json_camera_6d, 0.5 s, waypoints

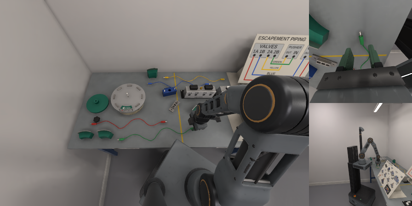R 232 130 702, 0 50 87, 17 85 -49, 41. Base. Head 35 60. Camera 734, 0 -50 -87
{"arm": {"position": [0.232, 0.130, 0.702], "rotation": [0.986, -0.144, 0.088, 0.168, 0.854, -0.492], "gripper": 0.041}, "base": [0.000, 0.000, 0.000], "head": [0.612, 1.048]}

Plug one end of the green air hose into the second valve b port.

{"arm": {"position": [0.229, 0.138, 0.704], "rotation": [0.986, -0.143, 0.085, 0.166, 0.852, -0.496], "gripper": 0.041}, "base": [0.000, 0.000, 0.000], "head": [0.612, 1.048]}
